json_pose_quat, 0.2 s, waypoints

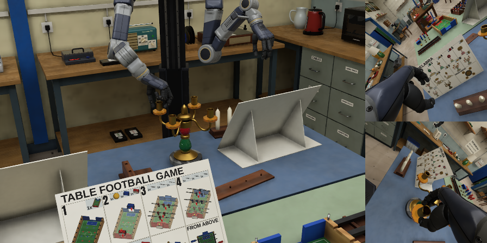R 538 -44 237, 2 1 -100, -6 100 1, 31, tips 15 23 125, 24 69 126, 6 70 125, -10 40 66, -21 39 59. L 302 397 368, 0 0 -100, -89 -46 0, 44, tips 15 -17 124, 24 -76 125, 6 -76 125, -10 -40 66, -22 -39 60. Base. Camera 2085 65 811, -92 -1 -39, 0 100 -3
{"right": {"position": [0.538, -0.044, 0.237], "rotation": [0.011, -0.031, 0.999, 0.004], "gripper": 0.031, "thumb": [0.015, 0.023, 0.125], "index": [0.024, 0.069, 0.126], "middle": [0.006, 0.070, 0.125], "ring": [-0.010, 0.040, 0.066], "little": [-0.021, 0.039, 0.059]}, "left": {"position": [0.302, 0.397, 0.368], "rotation": [0.001, -0.856, 0.517, -0.001], "gripper": 0.044, "thumb": [0.015, -0.017, 0.124], "index": [0.024, -0.076, 0.125], "middle": [0.006, -0.076, 0.125], "ring": [-0.010, -0.040, 0.066], "little": [-0.022, -0.039, 0.060]}, "base": [0.000, 0.000, 0.000]}

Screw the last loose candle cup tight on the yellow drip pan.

{"right": {"position": [0.539, -0.045, 0.237], "rotation": [0.008, -0.023, 1.000, 0.003], "gripper": 0.017, "thumb": [0.015, 0.029, 0.125], "index": [0.024, 0.063, 0.126], "middle": [0.006, 0.059, 0.125]}, "left": {"position": [0.304, 0.397, 0.367], "rotation": [0.001, -0.852, 0.523, -0.001], "thumb": [0.016, -0.017, 0.124], "ring": [-0.010, -0.040, 0.065], "little": [-0.022, -0.040, 0.058]}}
